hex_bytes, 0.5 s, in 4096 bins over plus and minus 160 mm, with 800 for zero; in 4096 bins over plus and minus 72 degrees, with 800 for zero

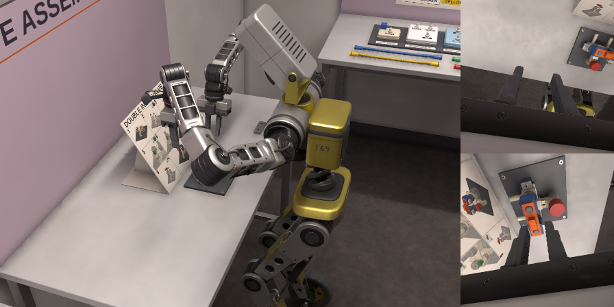R -85 1012 1547, -8 98 -20, 94 0 -33, 24. L -170 868 1291, 0 100 0, 34 0 94, 42. Base. Camera 1190, -1 58 81, 100 2 0

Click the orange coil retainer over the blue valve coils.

BA599C56C800800800C8C8008008008008008009E8800800800
